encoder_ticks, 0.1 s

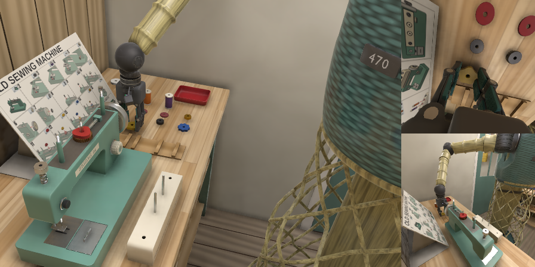R joints 98 101 37 109 69 49 -33, 346 -681 29, 0 0 -100, -77 64 0, 38. Torso joints 846. Base. Camera 634 266 694, -41 -70 -58, -89 45 9
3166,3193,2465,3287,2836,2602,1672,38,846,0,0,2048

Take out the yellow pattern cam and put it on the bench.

3166,3187,2458,3282,2838,2594,1674,32,846,0,0,2048
